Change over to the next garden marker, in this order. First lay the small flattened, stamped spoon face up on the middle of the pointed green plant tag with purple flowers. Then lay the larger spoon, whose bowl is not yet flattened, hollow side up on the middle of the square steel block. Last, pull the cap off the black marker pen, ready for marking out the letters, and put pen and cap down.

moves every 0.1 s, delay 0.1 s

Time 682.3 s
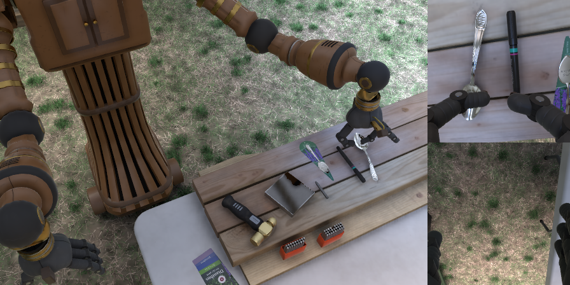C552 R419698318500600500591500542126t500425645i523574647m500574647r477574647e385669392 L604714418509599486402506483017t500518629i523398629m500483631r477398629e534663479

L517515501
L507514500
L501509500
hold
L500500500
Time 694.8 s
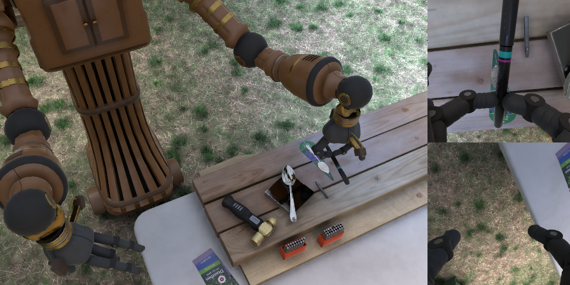C552 R438692322522598499597478496071t500449645i523603629m500537647r477603629e390668393 L574708400502600496402501482003t500513628i523421645m500492630r477416643e521672468

R522492507504515492500t500509500m500488500 L458498468494521500500
R522492507505515491500t500509500m500488500 L458499468494523500500
R522492506506515491500t500509500m500490500 L458499468494524501500
R522492506506515492500t500511500m500495500 L458499468493525501500
R523491507506515492500t500511500m500497500 L458498468493525502500
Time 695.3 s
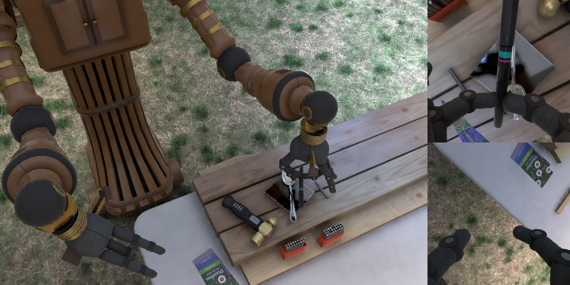C552 R450687325536593500587466466044t500461645i523603629m500522647r477603629e393668395 L551708382498599484403502526003t500513628i523421645m500492630r477416643e509678460

R523492508507514492500t500512500 L458498469493525502500
R523493508508514492500t500513499 L459498468493525503500
R523493508509514492500t500503499i500499501m500494499r500499501 L459499468494524503500
R523495508509513493500t500510497i500496504m500482494r500496504 L459499468495523503500
R523497508508512494500t500503500i500499500m500499500r500499500 L458499468496522504500
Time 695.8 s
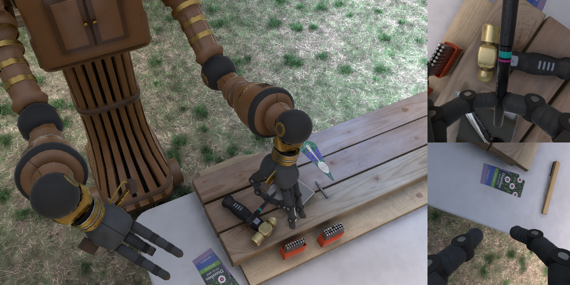C552 R463684330549587502569462439025t500473644i523602630m500516645r477602630e396667397 L528707364483596477426503567003t500513628i523421645m500492630r477416643e499676450

R522499508508511494500t500511497i500498502m500490496r500498502 L459498468496520504500
R520502507507509495500t500502501i500502498m500510503r500502498 L460498469496518504500
R517504506505506496500 L462498470497515503500
R513506504503504497500 L467499474498511502500
R510507503i500503498r500503498 L472499479498508502500
